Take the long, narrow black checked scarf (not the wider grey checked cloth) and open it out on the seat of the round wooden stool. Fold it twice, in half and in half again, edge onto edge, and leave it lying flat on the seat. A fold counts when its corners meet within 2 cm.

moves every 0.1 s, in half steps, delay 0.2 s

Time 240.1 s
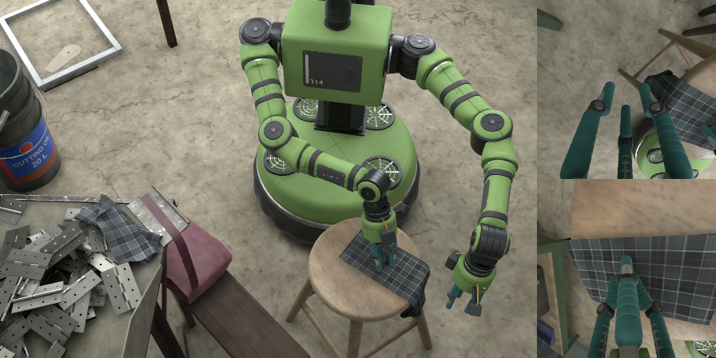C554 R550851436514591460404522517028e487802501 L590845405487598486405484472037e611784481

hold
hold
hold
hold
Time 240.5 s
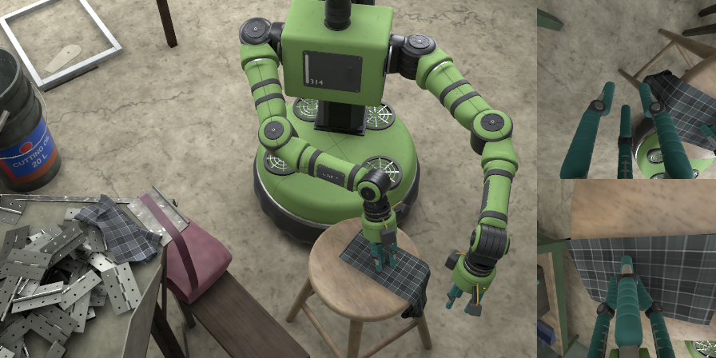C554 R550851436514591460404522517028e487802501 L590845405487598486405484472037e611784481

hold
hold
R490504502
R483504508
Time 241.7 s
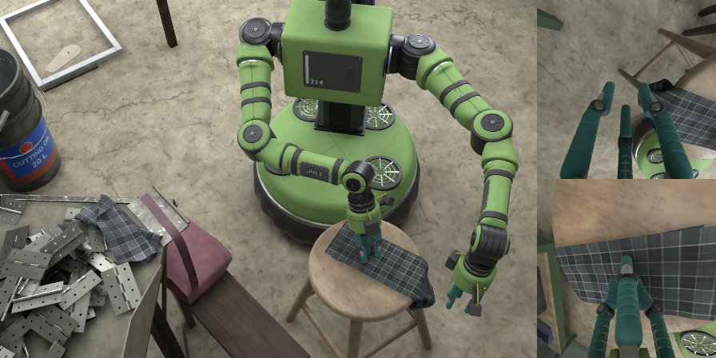C554 R540851444514591460404522517028e470805500 L590845405487598486405484472037e611784481

R452502538
R452502538
R453500536
R453500536
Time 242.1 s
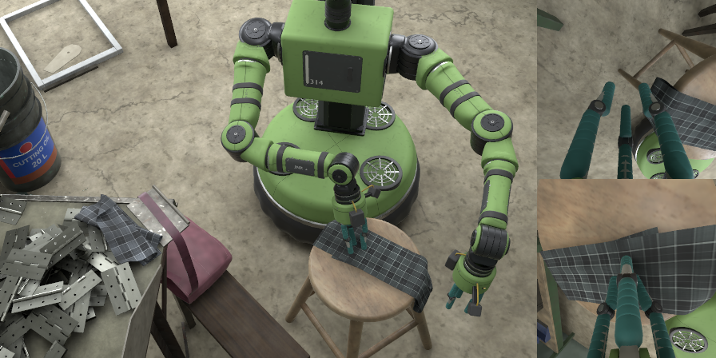C554 R531851451514591460404522517028e460806502 L590845405487598486405484472037e611784481

R455500533
R460500530
R467502524
R477502518
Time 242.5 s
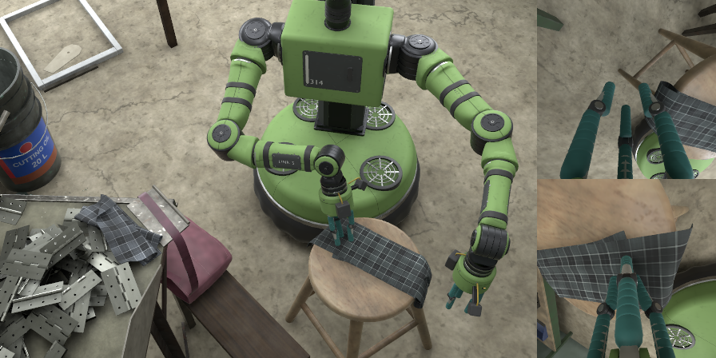C554 R524851457514591460404522517029e451808505 L590845405487598486405484472037e611784481

R486502511
hold
hold
hold
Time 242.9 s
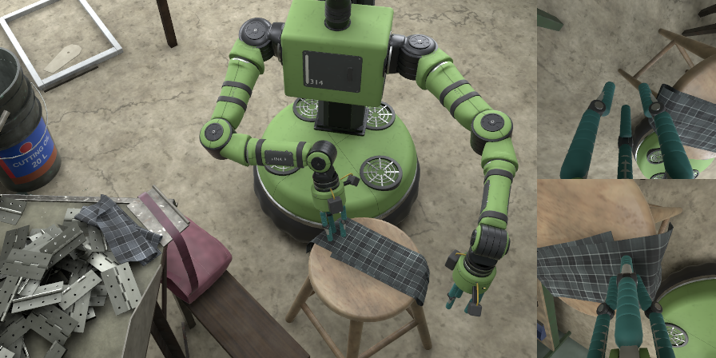C554 R521851459513591460404522517029e448808506 L590845405487598486405484472037e611784481

hold
hold
hold
hold
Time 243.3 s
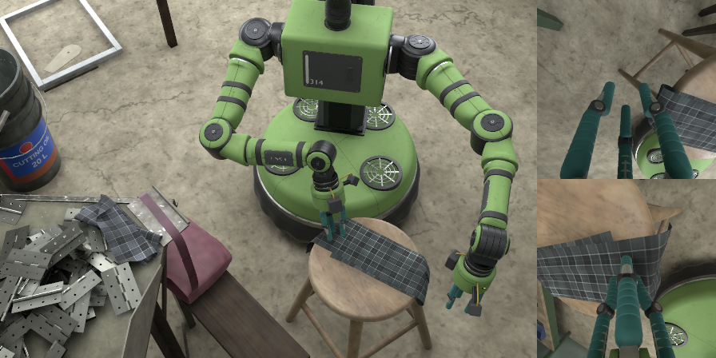C554 R521851459513591460404522517029e448808506 L590845405487598486405484472037e611784481

hold
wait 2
R500498498 L488496511505500503500
R500494498 L473492523509502504497e500488502
R499486496 L450482541514502507500
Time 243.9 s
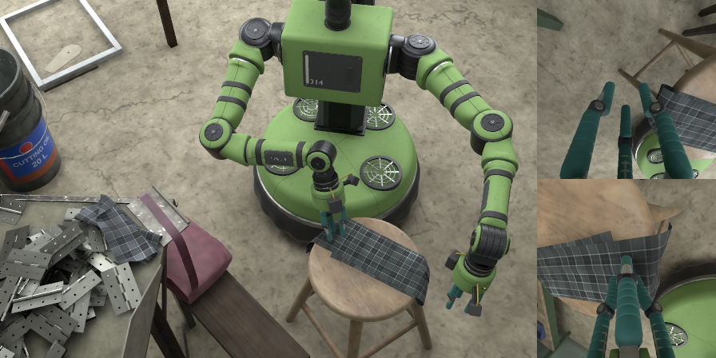C554 R521851459513591460404522517029e448808506 L590845405487598486405484472037e611784481

R499480496 L431476557518502508500
R499474496 L416472571525504509500
R497472495 L407472578527504510497
R488470495 L400478581529504511500e488490495
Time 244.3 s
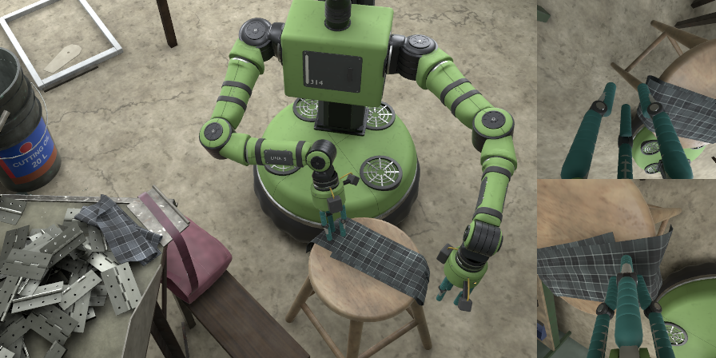C554 R520849459513591460404522517031e448807506 L581842412483598494406482471034e612781482

R482468494 L398488580532502513500e482492494
R472466494 L395500578532502515500
R466466496 L399512576532502515500
R466470496 L404524570528502514500
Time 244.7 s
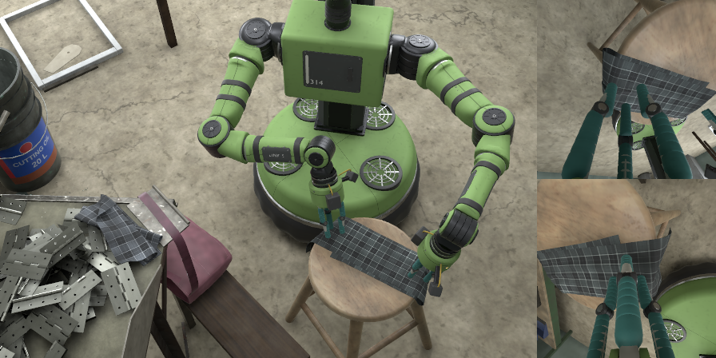C554 R519843458513591460404522517031e446804506 L565839426477597511406481470031e609780481

R473476498 L416530563523502511500
R481484498 L434536551516502508500
R489492498 L453538536
L474534521
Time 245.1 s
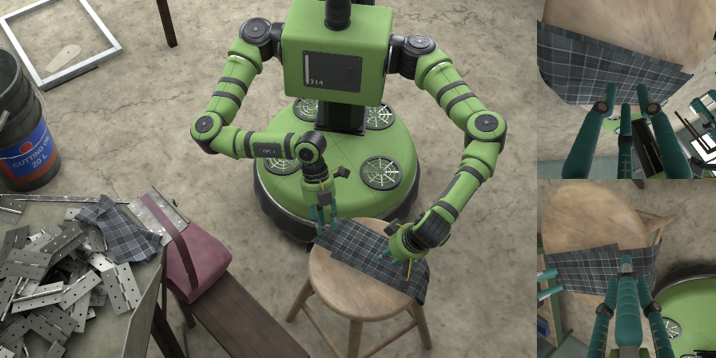C554 R513838457513591460404522517031e442802507 L549843437470592526407479468031e605784479

R498498499 L494530508
L507522496
L518518490e502502501
L525512484
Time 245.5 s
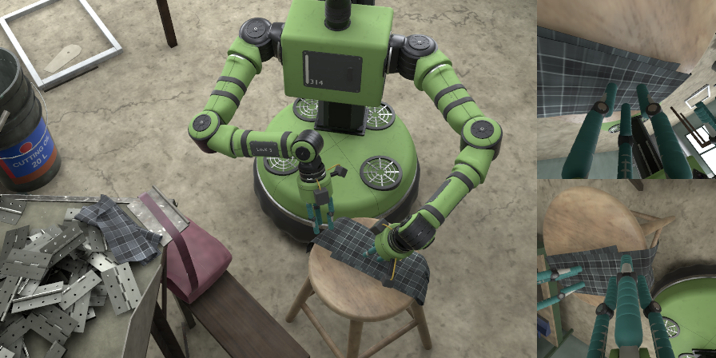C554 R512838457513591460404522517031e442801507 L544848441469591529408479468031e605787479

L530506480
L532506480
L532506480
L527504483
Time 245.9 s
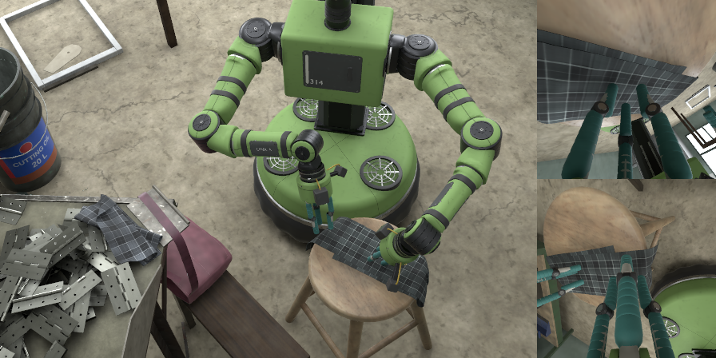C554 R512838457513591460404522517031e442801507 L548850438469591529408478468030e605787479

L520502487
hold
L505502497
L501502498
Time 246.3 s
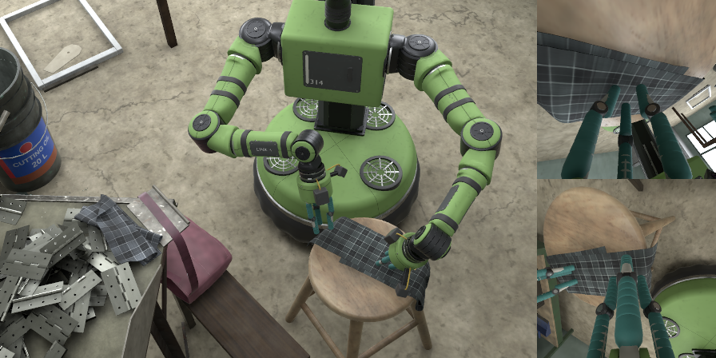C554 R512838457513591460404522517031e442801507 L553850436469590529408478468029e605788479

hold
hold
hold
hold
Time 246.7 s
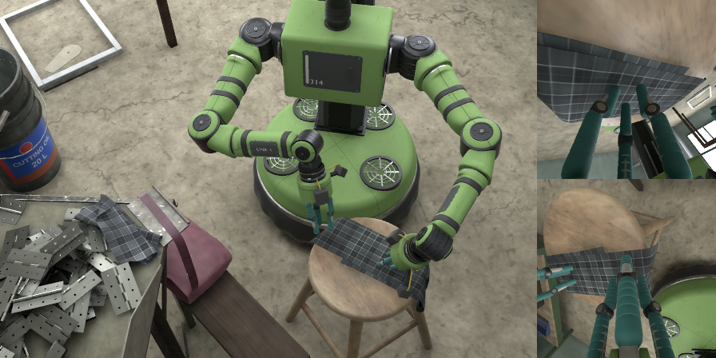C554 R512838457513591460404522517031e442801507 L553850435469591529408479468029e605788479

R488494511 L498498500
R475488524504502501508e474488510 L496496501
R452478542506502501500 L493490504
R437470556511500504516 L491484506500498498500
R422466568513500503500 L484476512497496495500
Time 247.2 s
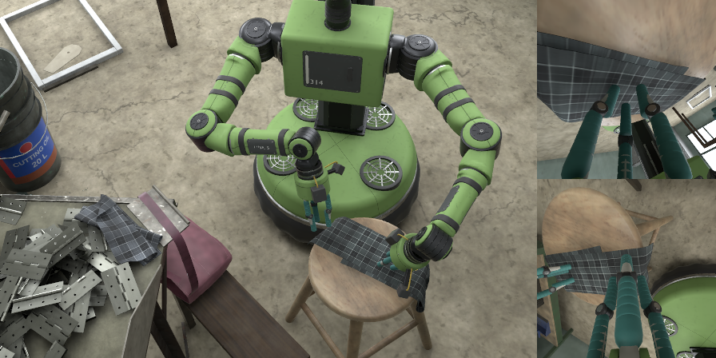C554 R509836460513591462404521518039e438800508 L553850435469591529408479468030e605787479

R411468575515500505511 L477472518491494490500
R402472579518500506500 L471470523489494486500
R400474579520500508512 L468468528486492483500e507458504
R398478580520500508500 L462468532483490481500
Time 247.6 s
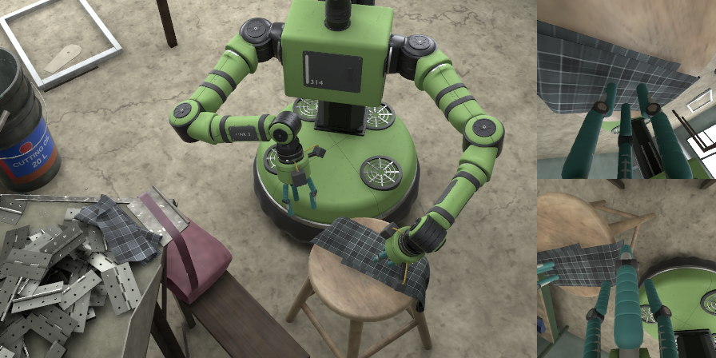C554 R494830472511594469404518520059e426797516 L549846438473593525408482466031e606784480

R395484578520500508514 L459472536483490479500
R393492577520500508500 L450480541482490477500
R392500573520500506516 L445490546482490477500
R390508572520500506500e437488599 L438500552484490477500
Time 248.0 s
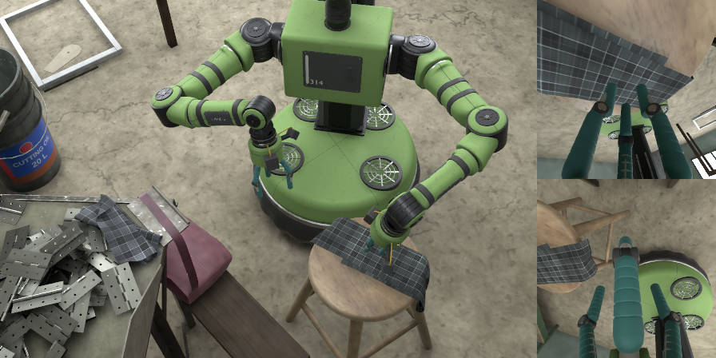C554 R477827486507598479403512521082e414795528 L542841444483598514408489462031e606777480

R389516568520500506510e441486607 L437506554485490479500
R388522566520500506500 L440514551488492482500
R390524563518500506500 L449520545489494486500
R395526558515500505500 L461524534493496489500
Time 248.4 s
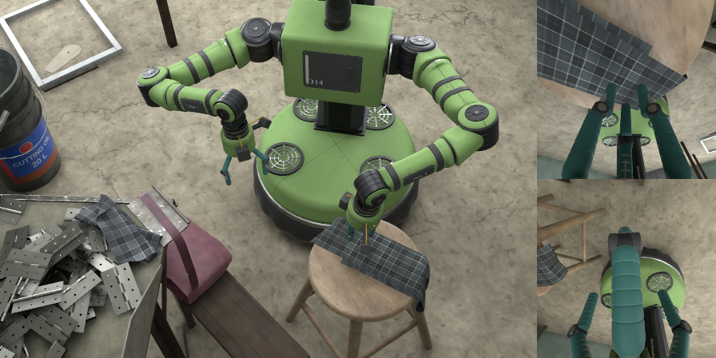C554 R458829497504599490403506522102e404793546 L532841453495600504409497458031e598772478

R403526552512500505500 L471526525
R421524539509500504500 L481524517
R439518529507500504500 L488520509500500500500
R465510517
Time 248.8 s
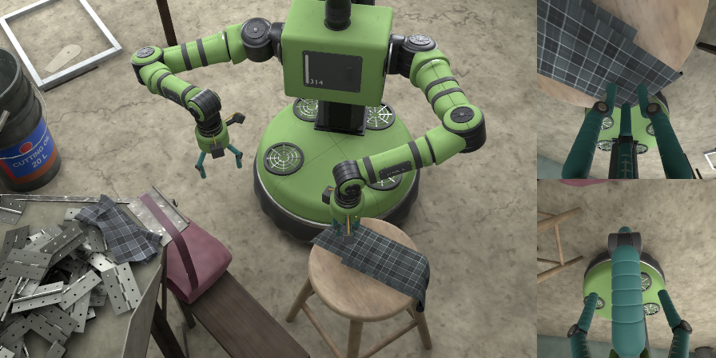C554 R441834506502600498403502522102e399791563 L526845458500600501410501456031e592773476

hold
hold
L500500500
R500500500
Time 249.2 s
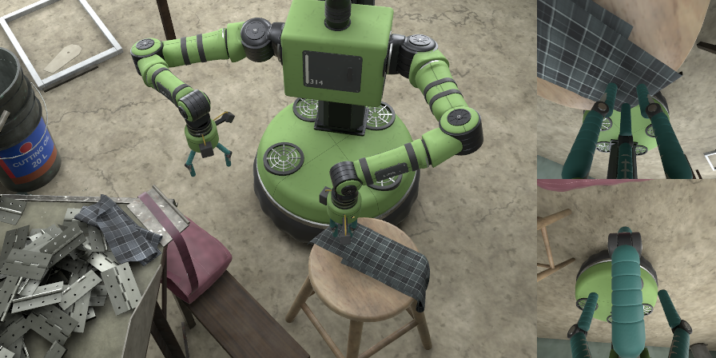C554 R437835508501600500403501522102e399790566 L525847458500600501410500456031e591773476

hold
L500504500
L500508500
L500516500e500500500
L502524500498500500500
L502528501
L502528501
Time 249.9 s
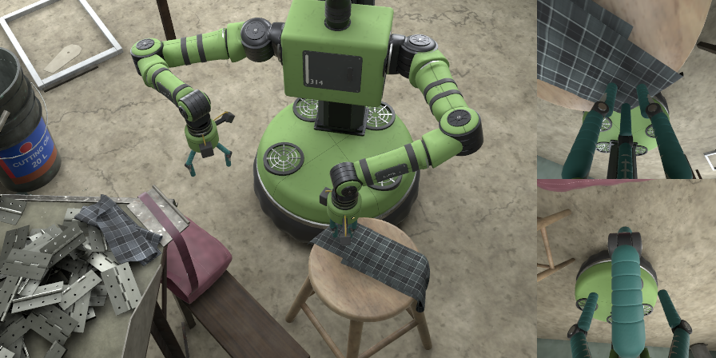C554 R437835508501600500403501522102e399790566 L525848458500600501410500456031e591774476

L500522500500500500492
L500514500
L500508500
L500510502500500500490
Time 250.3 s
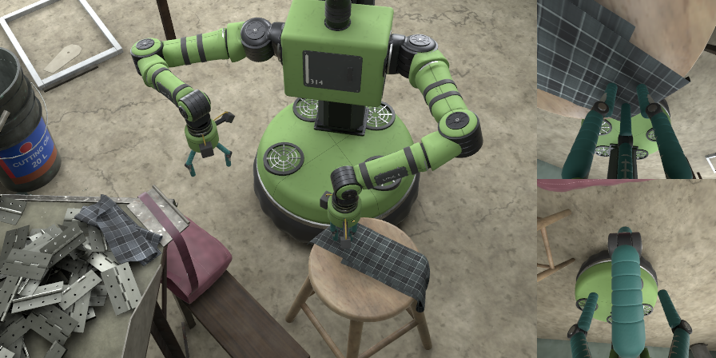C554 R437835508500600500403501522102e399790566 L526852458500600500410500456024e590776476

L500510502500500500490
hold
hold
hold
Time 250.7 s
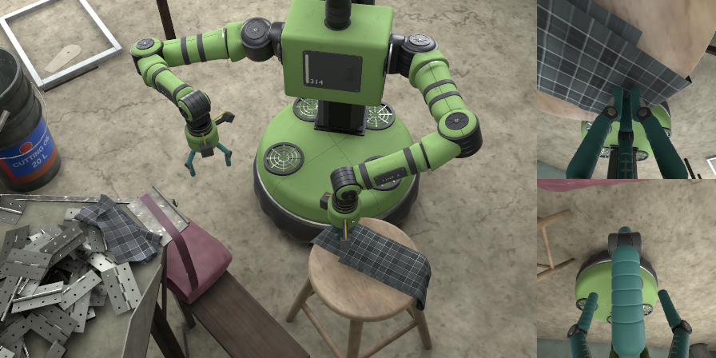C554 R437835509500600500403501522102e399790566 L526853458500600499410500456013e590776476

hold
hold
hold
hold
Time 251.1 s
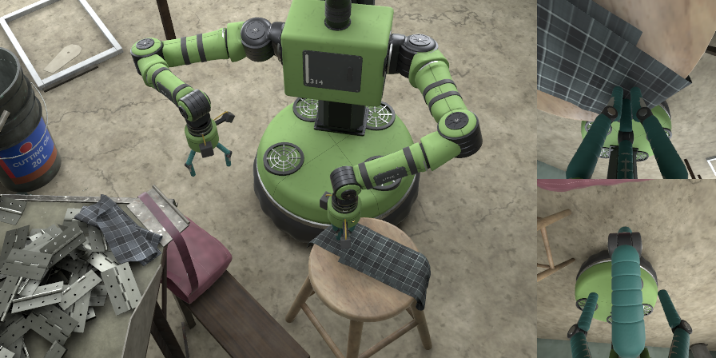C554 R437835509501600500403501522102e399790566 L526853458500600499410500456013e590776476

hold
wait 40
L499508502502500501495
L499510502
hold
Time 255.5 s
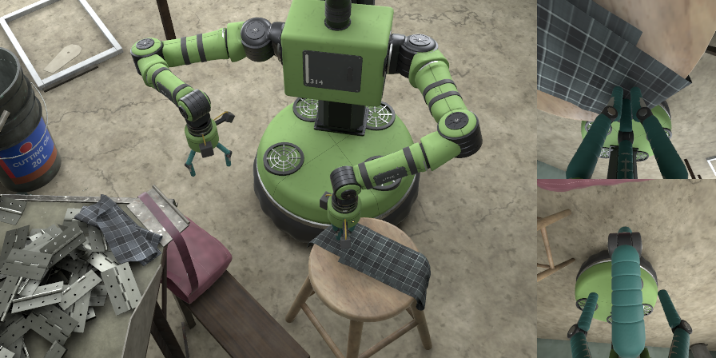C554 R437835509501600500403501522102e399790566 L526853458500600499410500456010e590776476

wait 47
L500508500502500500495
hold
hold
L500508502
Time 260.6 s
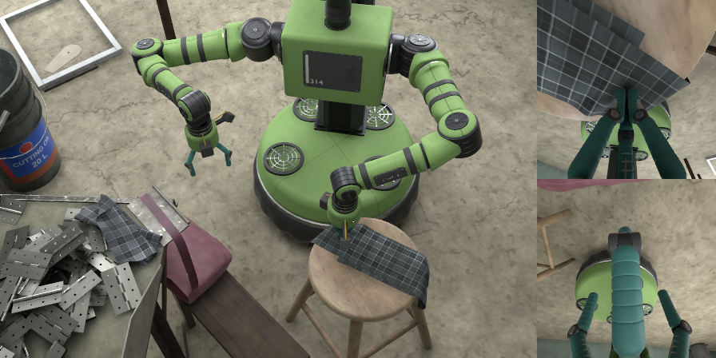C554 R437835509501600500403501522102e399790566 L526853458500600499410500456002e590776476

hold
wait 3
L500504500
L503500497
L508494490500500502500
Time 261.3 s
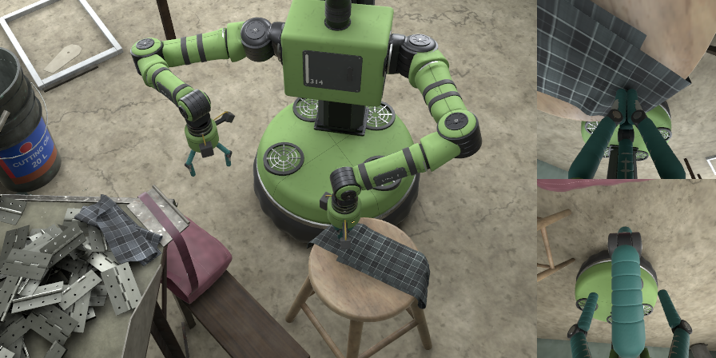C554 R437835508501600500403501522102e399790566 L526853458500600499410500456002e590776476

L514490480500498502500
L524488470
L532490462500496500500
L541494457500494500500
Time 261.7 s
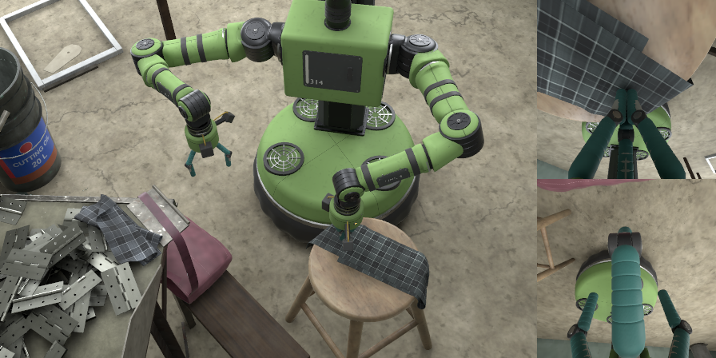C554 R437835508501600500403501522102e399790566 L528852455500600500411500455002e592776476

L546496458
L550498461500496500500
L553500463500496498500e527496508
L553502465
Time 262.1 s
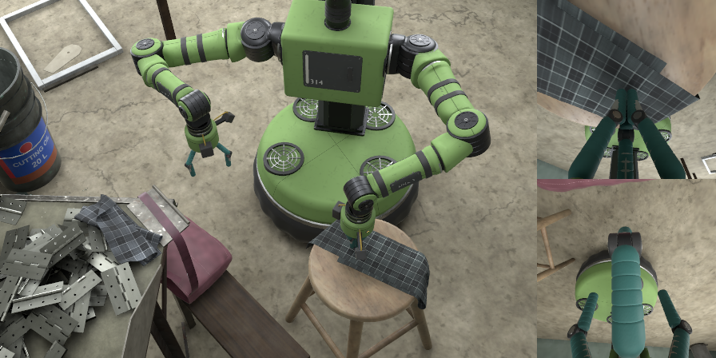C554 R437835508501600500403501522102e399790566 L535851448499600500412499453002e597776477

L550500468
L540500476500498500500
L529500483
L516502490
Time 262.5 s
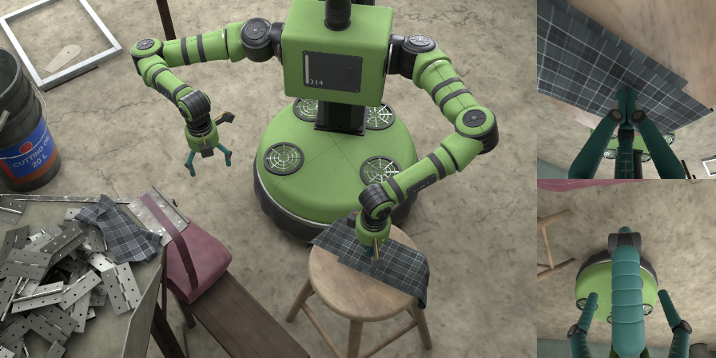C554 R437835508501600500403501522102e399790566 L544851443500600500413500451002e601776478

L507500496
hold
hold
hold
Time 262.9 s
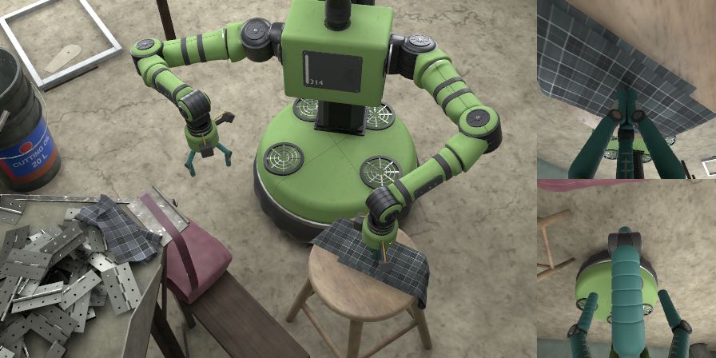C554 R437835508501600500403501522102e399790566 L546851442500600500413500451002e603777479

L488488509497502495511
L472476519493504489523
L445470538487506480500
L426478553481506474522
L413488566480506468500e388462486
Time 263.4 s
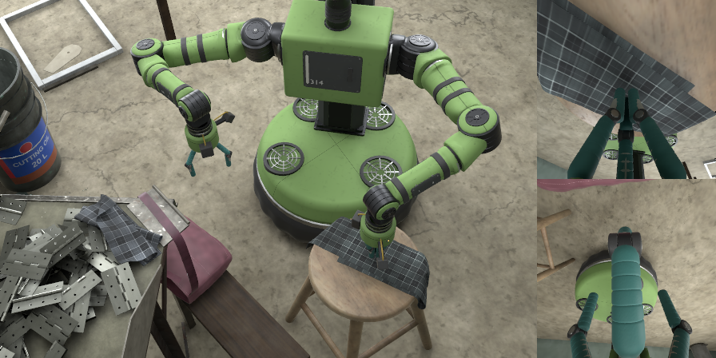C554 R437835508500600500403501522102e399790566 L543848444504600498412502452024e599774478

L411500568478504466506
L420508562481504472500
L434520553487502479500
L456526533493502487500
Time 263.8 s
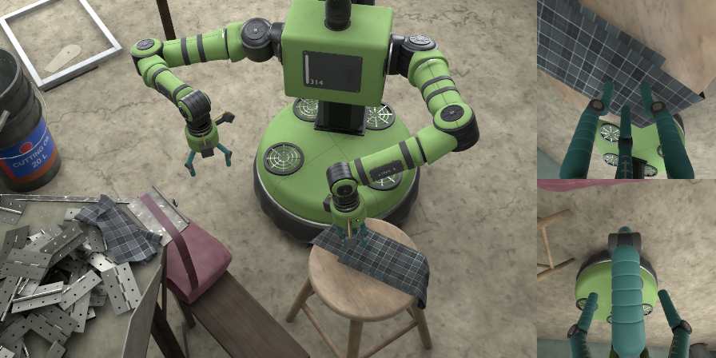C554 R437835508500600500403501522102e399790566 L529846454521597485412513454041e579769476

L477528518
L496522501
L510512491500498502500
L520504481
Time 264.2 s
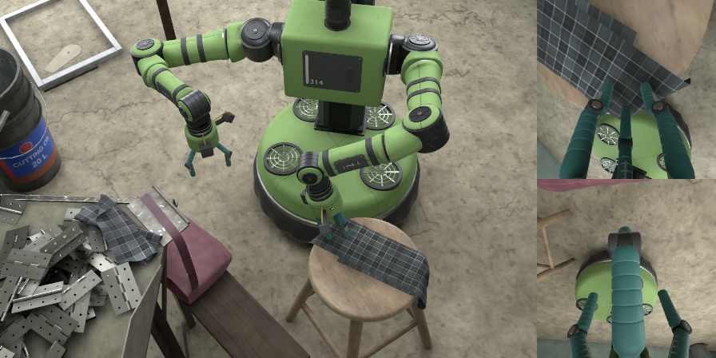C554 R437835508500600500403501522102e399790566 L522851460529594481413517454041e570771476

L527504477500496500500
L529504475500496500500
L529504475500496500500
L522504480
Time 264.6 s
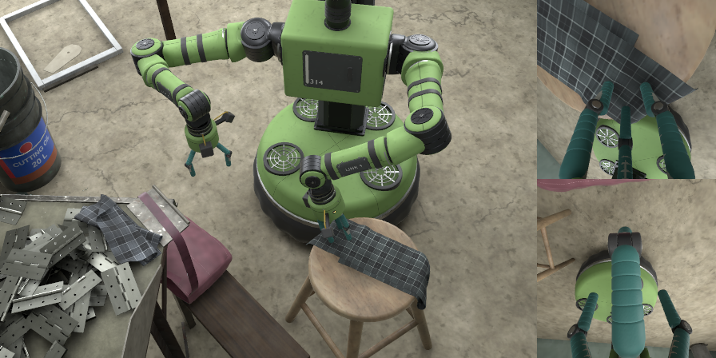C554 R437835508501600500403501522102e399790566 L524851457528594481413517453041e573771475

L516504488500498500500
L509504494
hold
hold
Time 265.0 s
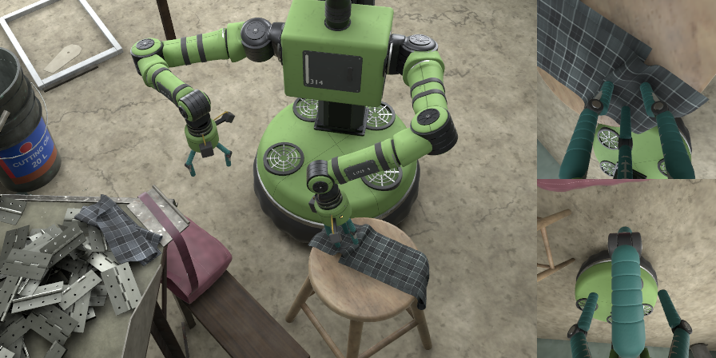C554 R437835508501600500403501522102e399790566 L528851454528594482414516451041e576772475

hold
R515502492498508492500
R531504482496516482489
R559506470493528469500 L502506500502500501500
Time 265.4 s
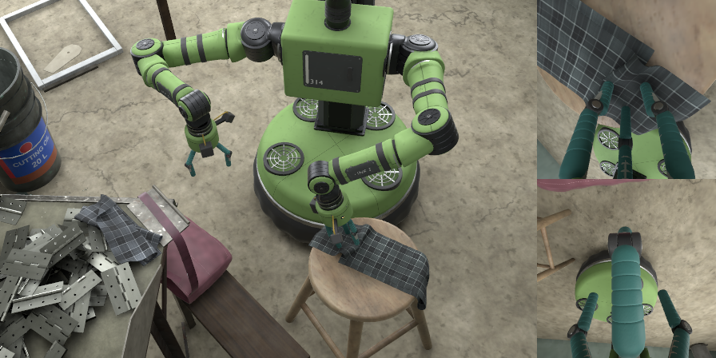C554 R437835508501600499403501523102e399790566 L528851454529594482414517451041e576772475

R579508459488536460481
R599510450486544450500 L501506498503500503500
R608510445485550444491 L502506500503500503500
R612510443484554440500 L502506500503500505500
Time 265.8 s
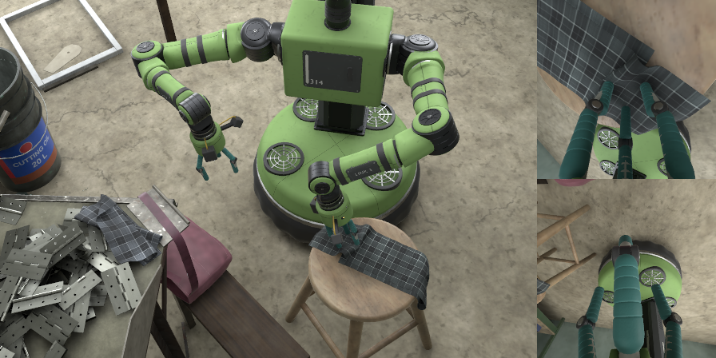C554 R449836502521597491411523540083e399792565 L528851454528595483414516451041e576772475

R613510440483554438491
R611512439481550439500 L502506500503500505500
R609516439478546442491 Le506498501
R603526441470532443500e509544496 L502504500503500505500
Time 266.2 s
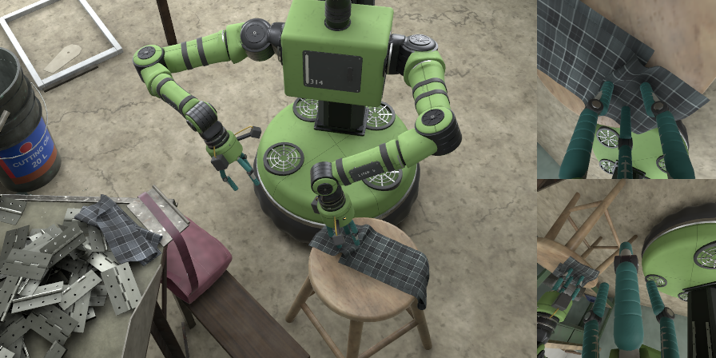C554 R468838492548583472441554560065e399797564 L528851454525595484414515452041e578772475

R600536443461518448491e513554493 L502504500503500505500
R592552445450498454500 L502506500504500507500
R583560450444486462492 L502506500504500507500
R566558458446482472500 L502504500504500507500
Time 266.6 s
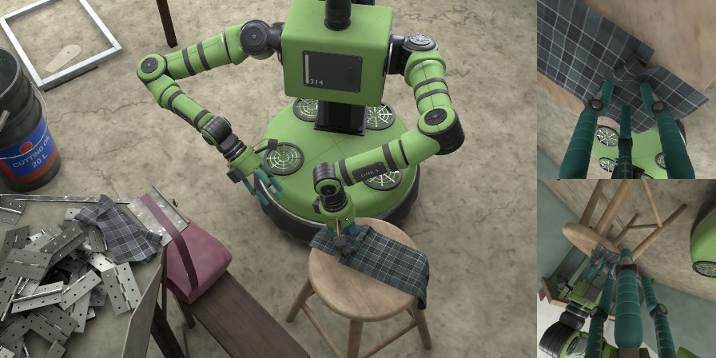C554 R485844482565558451470579553047e402806562 L528851454522596486413513452041e580772475

R551550463454486480500
R542544467462488486500e544588494 L500504500503500503500
R542540467469490489500e556606503 L500504500503500503500
R549534466473492490500e568608500
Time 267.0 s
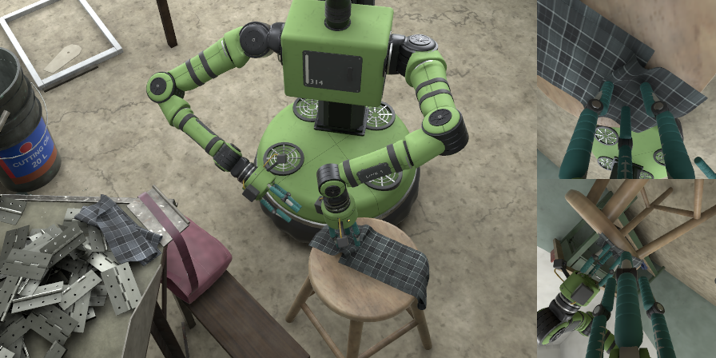C554 R495852475577533445479594526040e407818559 L528851454519597487413511452041e582772475

R555526462480494492497
R557518462
R549512466494498499500
R539508474
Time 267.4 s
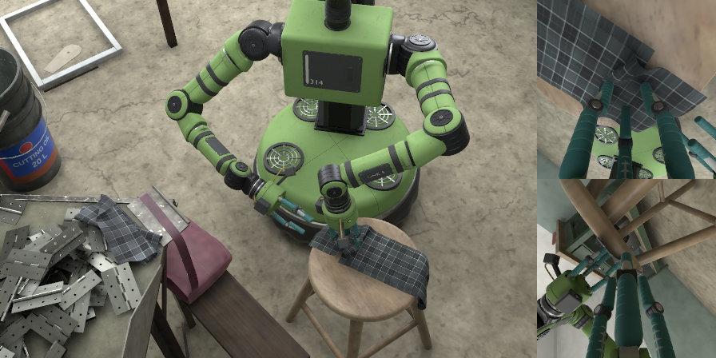C554 R504857469581521445483598513037e418834557 L528852454518598488413510452041e582772475

R526504481
R514502490500500500500
hold
hold
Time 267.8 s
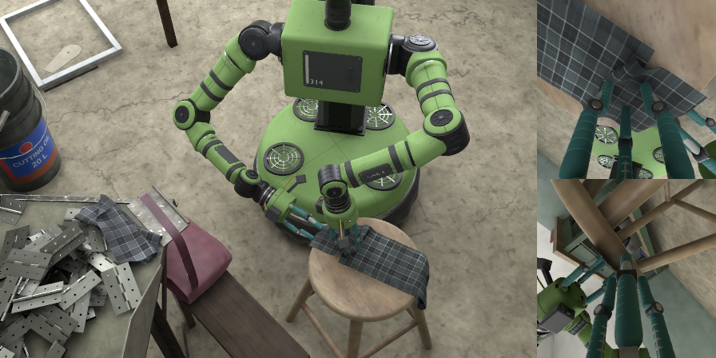C554 R510858465581521445483598512037e421836552 L528852454518598488413510452041e582772475

hold
R501504496500508502500 L500506500502502501500
R503498497500514500500e483472481
R508486498500514498500e493490496
R504478499500510498500e510518518
